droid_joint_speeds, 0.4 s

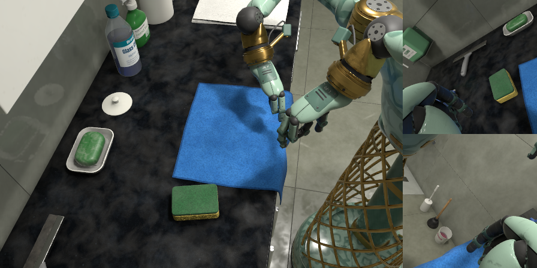R joints 96 102 83 128 -57 -66 -48, 253 -233 69, -11 11 -99, 36 93 6, 34, tips 13 7 105, 13 70 105, 5 37 62. L joints 139 -1 81 98 100 76 -88, 337 -79 205, 0 1 -100, -99 12 1, 38, tips 13 -4 105, 13 -73 105, 5 -37 62. Torso joints 706. Camera 641 166 724, -26 -53 -81, -85 53 -7

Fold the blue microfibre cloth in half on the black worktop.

[0.02, -0.06, 0.11, -0.51, 0.32, -0.76, -1.35, 0.69, 0.000, 0.011, 0.000, 0.000, -0.010, 0.000, 0.000, 0.000, 0.000, -0.41, -0.11, -0.18, -0.17, -0.38, -0.48, -0.46, 0.65, 0.000, -0.006, 0.000, 0.000, 0.011, 0.000, 0.000, 0.000, 0.000, -0.001]
